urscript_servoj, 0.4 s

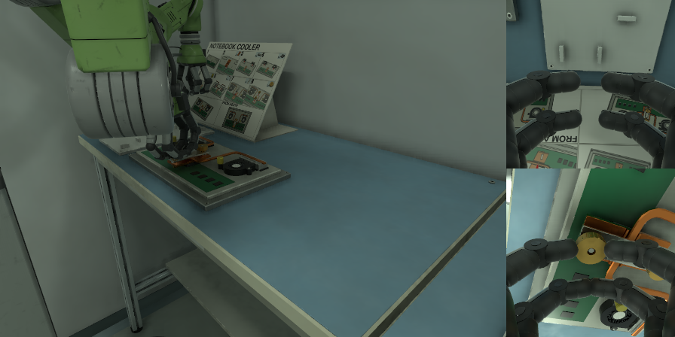R joints -61 -21 17 112 119 137 163, 241 16 39, 13 -7 -99, 91 40 9, 19, tips 20 -17 131, 18 18 130, -18 5 131, -18 -6 130. L joints 17 -2 32 86 114 155 8, 462 317 106, 0 0 -100, -2 100 0, 15, tips 18 15 130, 18 -16 131, -18 -15 130, -18 15 130. Torso joints 838. Base. Camera -62 -585 283, 59 70 -39, 76 -65 -1
servoj([-1.0654, -0.3751, 0.3005, 1.9617, 2.0760, 2.3998, 2.8447]) # right
rq_move(216) # right
set_thumb([0.020, -0.017, 0.131]) # right
set_index([0.018, 0.018, 0.130]) # right
set_middle([-0.018, 0.005, 0.131]) # right
set_ring([-0.018, -0.006, 0.130]) # right
servoj([0.3015, -0.0386, 0.5594, 1.4977, 1.9851, 2.7078, 0.1337]) # left
rq_move(224) # left
set_thumb([0.018, 0.015, 0.130]) # left
set_index([0.018, -0.016, 0.131]) # left
set_middle([-0.018, -0.015, 0.130]) # left
set_ring([-0.018, 0.015, 0.130]) # left
set_torso([0.838])
set_base([0.000, 0.000, 0.0000])

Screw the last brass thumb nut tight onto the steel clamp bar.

servoj([-1.0650, -0.3747, 0.2971, 1.9606, 2.0774, 2.3902, 2.8484]) # right
rq_move(202) # right
set_thumb([0.020, -0.021, 0.131]) # right
set_index([0.018, 0.024, 0.131]) # right
set_middle([-0.018, 0.010, 0.130]) # right
set_ring([-0.018, -0.011, 0.130]) # right
set_base([0.000, 0.000, -0.0002])
